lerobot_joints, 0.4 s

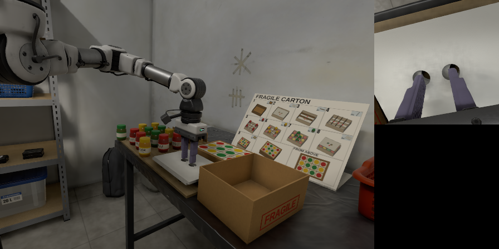R joints -47 98 102 119 89 75 107, 655 -80 59, 0 0 -100, -2 100 0, 34. Torso joints 599. Base. Camera 300 -546 302, 58 79 -22, 81 -58 6
{"j1.pos": -47.1, "j2.pos": 97.9, "j3.pos": 102.3, "j4.pos": 119.2, "j5.pos": 89.0, "j6.pos": 75.3, "j7.pos": 107.5, "grip.pos": 31, "t1.pos": 599.0, "forward.pos": 0.0, "left.pos": 0.0, "turn_left.pos": 0.0}

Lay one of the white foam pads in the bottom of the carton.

{"j1.pos": -46.5, "j2.pos": 97.2, "j3.pos": 103.4, "j4.pos": 118.8, "j5.pos": 90.2, "j6.pos": 74.7, "j7.pos": 107.2, "grip.pos": 31, "t1.pos": 599.0, "forward.pos": 0.0, "left.pos": 0.0, "turn_left.pos": 0.0}
